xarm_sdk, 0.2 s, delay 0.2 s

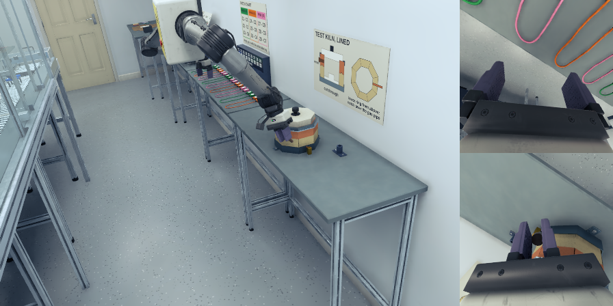R 295 -592 964, 23 -29 -93, -60 71 -37, 19. L 170 522 952, 0 0 -100, 50 -87 0, 94. Base. Camera -164 -1836 1636, 16 86 -48, 96 -24 -12
right.set_servo_cartesian([295.3, -592.1, 964.3, -158.1, -0.8, -139.8])
right.set_gripper_position(168)
left.set_servo_cartesian([169.7, 522.3, 951.7, -179.9, 0.1, 30.1])
left.set_gripper_position(850)
base.move(0.0, 0.0, 0.0)

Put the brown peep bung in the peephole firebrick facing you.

right.set_servo_cartesian([271.8, -559.8, 969.6, -157.1, 15.5, -146.1])
right.set_gripper_position(93)
left.set_servo_cartesian([169.7, 522.2, 951.7, -179.9, 0.1, 30.1])
